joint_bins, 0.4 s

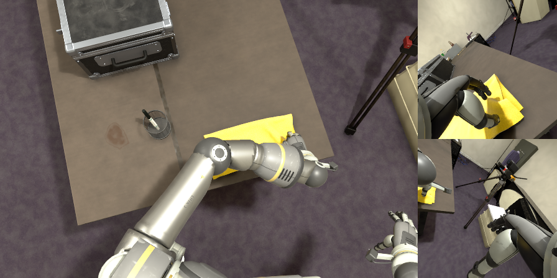R joints 121 84 -81 131 -121 66 -126, 632 -305 253, 0 0 -100, 100 0 0, 81, tips 13 -10 103, 18 89 104, 3 89 105, -11 90 102, -24 88 86. L joints 118 2 -109 71 47 -89 123, 765 -15 64, 4 5 -100, -73 -68 -7, 38, tips 12 -15 104, 20 -66 105, 5 -65 105, -8 -34 55, -18 -33 49. Torso joints 82. Camera 451 115 1181, 17 11 -98, 50 -87 -1

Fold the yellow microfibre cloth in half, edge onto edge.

128 128 128 128 128 128 128 255 128 128 128 128 128 128 128 128 128 128 128 128 128 128 128 116 126 128 102 127 150 116 72 128 126 128 128 130 128 128 130 128 128 128 128 128 128 128 128
